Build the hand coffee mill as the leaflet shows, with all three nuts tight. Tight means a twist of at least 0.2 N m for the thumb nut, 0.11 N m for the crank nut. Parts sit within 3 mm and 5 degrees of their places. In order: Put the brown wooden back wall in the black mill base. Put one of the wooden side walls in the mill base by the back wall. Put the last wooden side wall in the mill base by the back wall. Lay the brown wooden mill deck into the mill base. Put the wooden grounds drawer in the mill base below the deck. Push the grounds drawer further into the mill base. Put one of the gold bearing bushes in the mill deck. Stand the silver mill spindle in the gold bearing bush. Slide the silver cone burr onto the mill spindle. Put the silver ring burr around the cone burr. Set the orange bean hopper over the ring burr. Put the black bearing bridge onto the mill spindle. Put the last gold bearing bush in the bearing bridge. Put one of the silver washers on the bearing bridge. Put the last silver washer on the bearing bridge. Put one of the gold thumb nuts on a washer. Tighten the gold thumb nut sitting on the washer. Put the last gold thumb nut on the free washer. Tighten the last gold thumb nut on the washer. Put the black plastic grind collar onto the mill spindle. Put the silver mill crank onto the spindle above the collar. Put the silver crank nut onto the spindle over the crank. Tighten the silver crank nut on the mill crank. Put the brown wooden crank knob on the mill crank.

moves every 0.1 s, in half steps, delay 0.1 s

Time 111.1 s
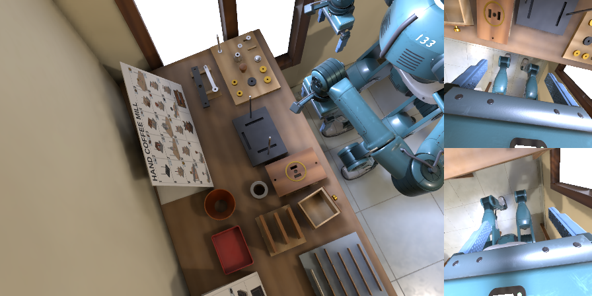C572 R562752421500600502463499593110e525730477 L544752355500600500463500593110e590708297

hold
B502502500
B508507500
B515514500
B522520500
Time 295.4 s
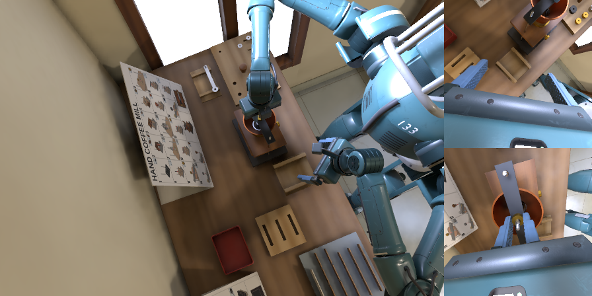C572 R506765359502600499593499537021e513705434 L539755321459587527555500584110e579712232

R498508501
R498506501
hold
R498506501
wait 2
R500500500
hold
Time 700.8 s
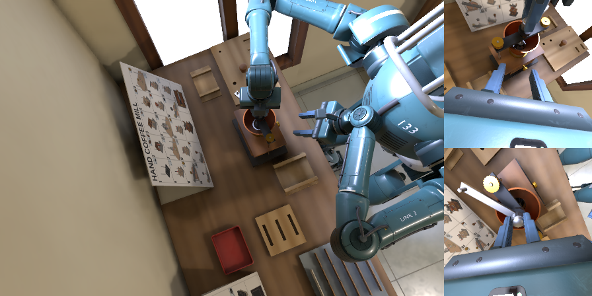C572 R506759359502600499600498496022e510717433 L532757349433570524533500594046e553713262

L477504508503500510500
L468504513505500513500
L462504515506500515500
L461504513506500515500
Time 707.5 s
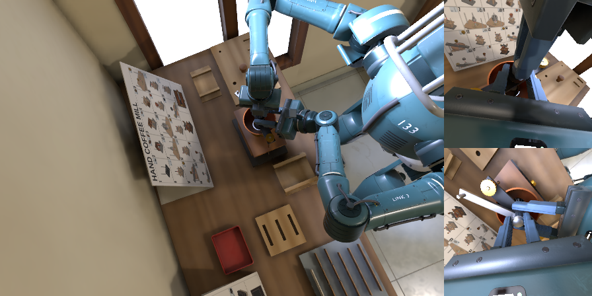C572 R506759359502600499599498484022e510717433 L503763360414540532534500594033e549710274

hold
hold
R500500500501504502500
R500500500501506502500
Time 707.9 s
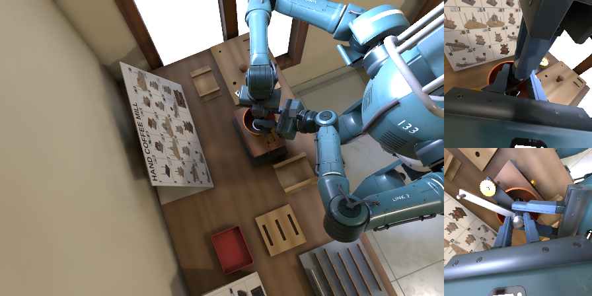C572 R506759359502600499598498483022e510717433 L503763360414540532534500594033e549710274

R500500500500506500500
R499500498500506500500
hold
hold
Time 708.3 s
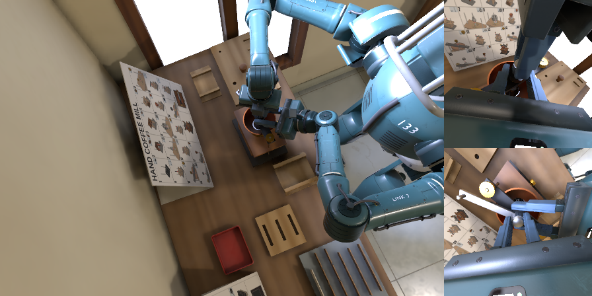C572 R506759359502600500598498479022e510716433 L503763360414540532535500594033e549710274

R499500498498502501500
R499500498498504501500
hold
R499500498500502500500
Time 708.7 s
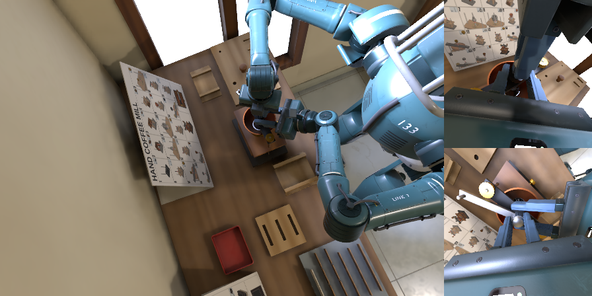C572 R506759359501600499597498477022e510716433 L503763360414540532535500594033e549710274

R499500498500504500500
R499500498500506500500
R499500498498506501500
R499500498498506501500
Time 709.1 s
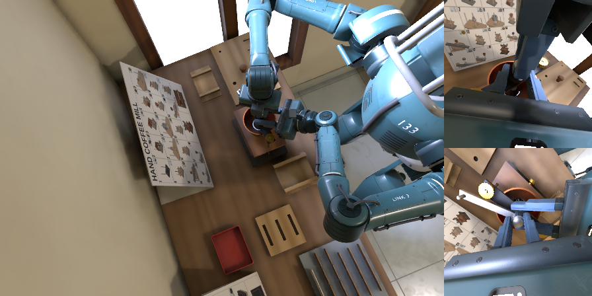C572 R506759359502600500597498474022e510716433 L503763360414540532535500594033e549710274

hold
R499500498500502500500
R499500498500502500500
hold
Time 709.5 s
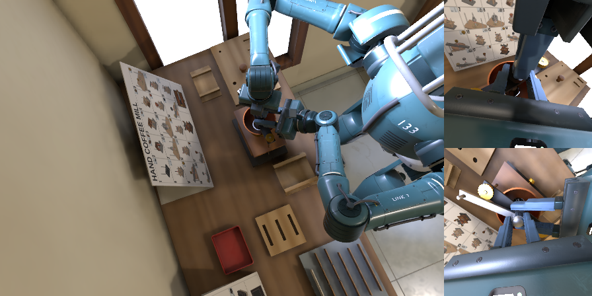C572 R506759359502600500596498472022e510716433 L503763360414540532534500594033e549710274

R500500500498502501500
R500500500498504501500
R499500498500504500500
R499500498500504500500
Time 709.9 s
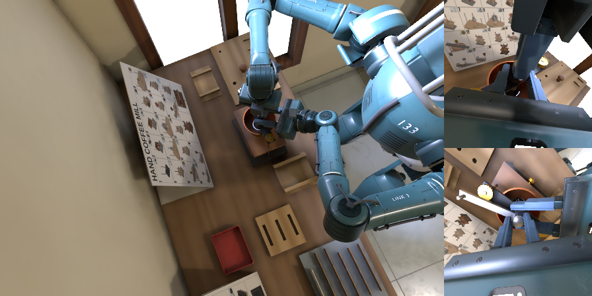C572 R506759359501600499596498470022e510716433 L503763360414540532535500594033e549710274

R499500498500506500500
R499500498500506500500
R499500498500506500500
hold
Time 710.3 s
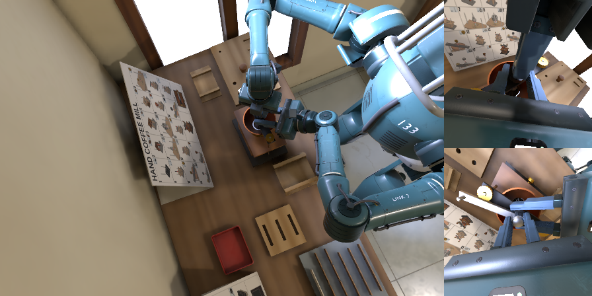C572 R505759359502600499595498467022e510716433 L503763360414540532535500594033e549710274

hold
R497500499498502501500
hold
R499500498500504500500
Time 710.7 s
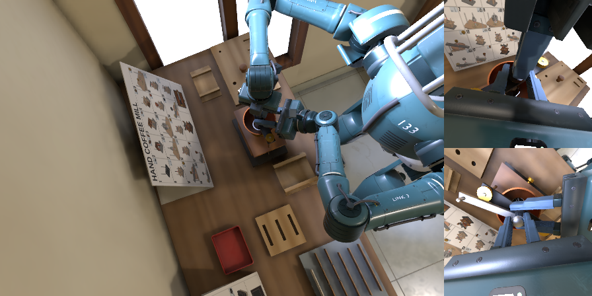C572 R505759359502600499594498466022e510716433 L503763360414540532534500594033e549710274

hold
R500500500498506501500
hold
R500500500500504500500
